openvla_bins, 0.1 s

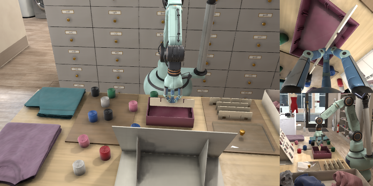R 161 37 1284, 1 85 52, -10 52 -85, 0, tips 0 -5 145, 5 3 144, -4 2 145. Base. Camera 822, -1 -85 -52

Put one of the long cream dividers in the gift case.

126 131 129 128 128 128 62 128 128 128 128 128 128 128 128 128 128 128 128
